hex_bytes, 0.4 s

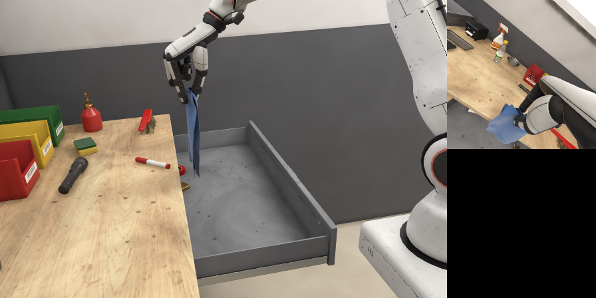R -112 264 959, -5 100 -1, -98 -5 -20, 0, tips 21 52 178, 23 76 179, 9 63 92, -15 60 82, -31 58 74. Camera 669, -2 40 91, 100 6 0

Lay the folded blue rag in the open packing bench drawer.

7E489B9D27A87F67E2FFF800800800800800800800800800800800800800800800
